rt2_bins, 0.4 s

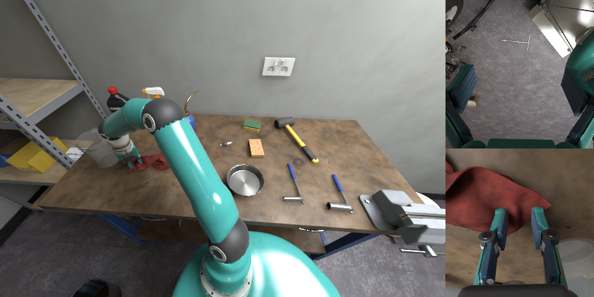R 497 -499 25, 14 -16 -98, 74 67 0, 28. L 400 220 196, 0 0 -100, -71 -71 0, 96. Camera 66 -80 595, 5 -68 -73, -100 -7 0

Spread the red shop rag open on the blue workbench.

0 128 128 123 130 128 128 180 128 128 128 128 128 128 0
